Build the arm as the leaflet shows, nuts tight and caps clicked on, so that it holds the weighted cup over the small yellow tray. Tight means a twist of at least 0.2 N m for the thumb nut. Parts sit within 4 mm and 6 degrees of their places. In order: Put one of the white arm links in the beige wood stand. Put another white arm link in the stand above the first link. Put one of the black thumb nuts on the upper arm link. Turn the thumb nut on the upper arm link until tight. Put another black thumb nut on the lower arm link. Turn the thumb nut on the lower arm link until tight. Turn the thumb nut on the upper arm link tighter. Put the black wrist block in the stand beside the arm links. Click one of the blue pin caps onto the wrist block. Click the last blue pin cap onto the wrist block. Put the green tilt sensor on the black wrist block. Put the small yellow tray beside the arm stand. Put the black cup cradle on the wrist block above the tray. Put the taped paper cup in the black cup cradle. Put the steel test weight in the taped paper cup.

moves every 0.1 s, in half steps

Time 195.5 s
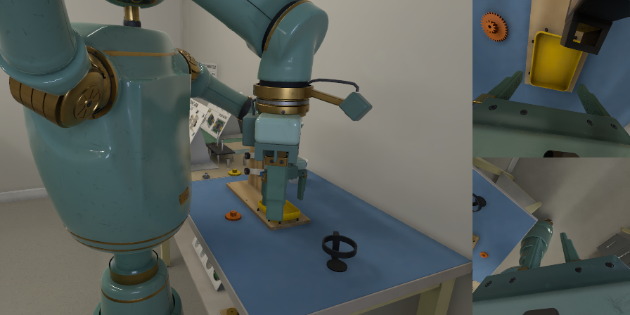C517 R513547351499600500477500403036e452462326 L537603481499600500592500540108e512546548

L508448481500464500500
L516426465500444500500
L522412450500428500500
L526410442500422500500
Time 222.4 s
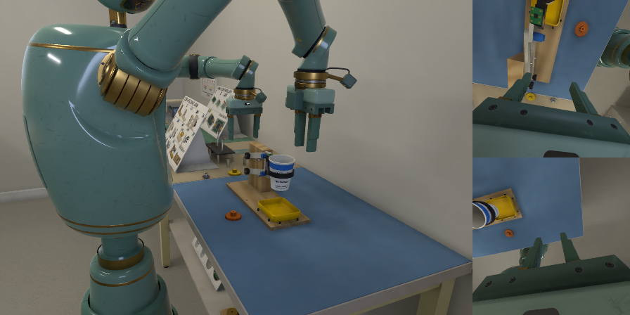C517 R539547426499600500536500407036e503462372 L508567522501600501406501465065e463512578

L454530562500538500500
L445538577500546500489
L437544589500548500500
L431546592502548501487
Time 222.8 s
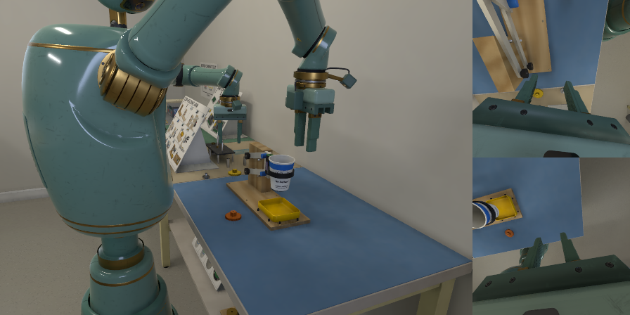C517 R539547427499600500536500407036e503463372 L496575539501600500400501498041e446520589

L430548594502548501500
L431548592500550500492
L431546588500554500500
L434546583502556501500
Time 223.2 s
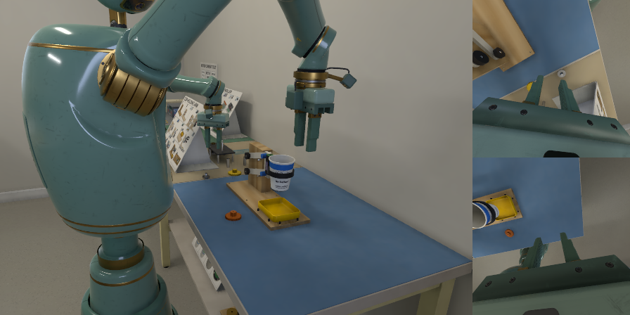C517 R539547427499600500536500407036e503463372 L480586559501600500407501537032e421525597

L447552565502550501500
L466558543502538501500
L483550523500524500500
L494534508500514500500
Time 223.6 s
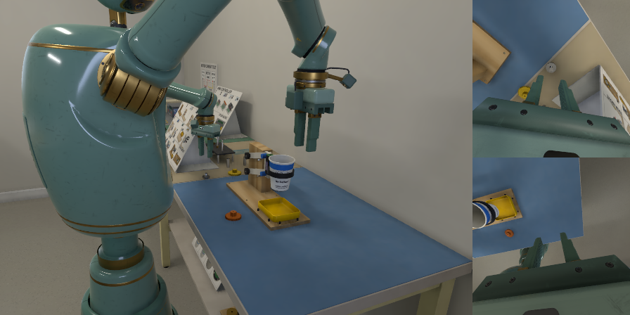C517 R539547427499600500536500407036e503462372 L474597568501600499419501559032e409527598

L498518499
L501506498
L501502498
hold
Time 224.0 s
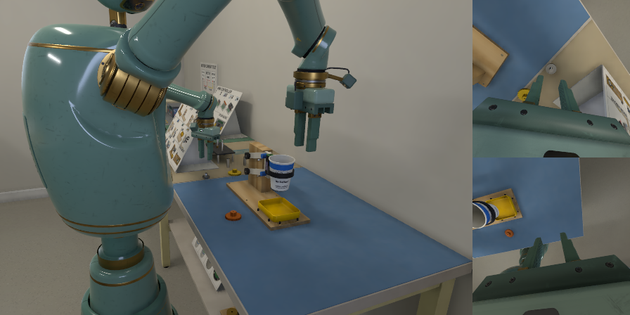C517 R539547427499600500536500407036e503462372 L474599567501600500420501560032e410528597

hold
hold
L500524500
L500550500
L500564500
